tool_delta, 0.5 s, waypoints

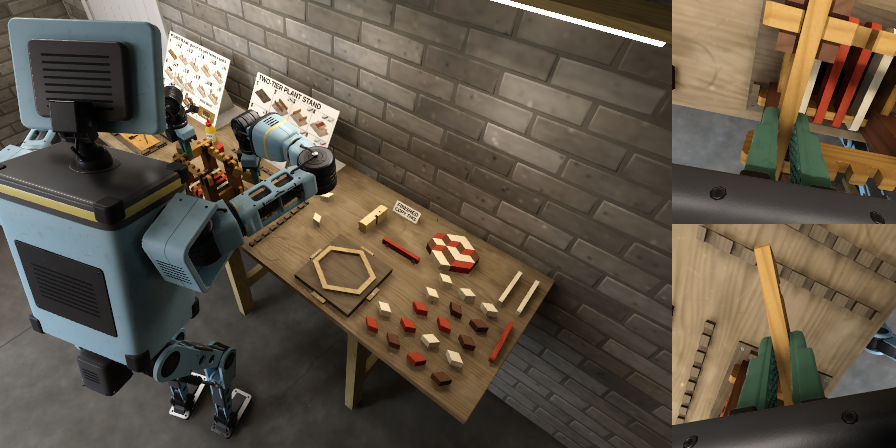R -260 924 1046, 0 100 0, -6 0 -100, 11. L -521 926 1179, 0 100 0, 75 0 -66, 11. Base. Camera 1076, 0 74 67, 100 0 0

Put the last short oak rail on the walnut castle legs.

R475491470511510474489 L499498498500500500511 B500500500
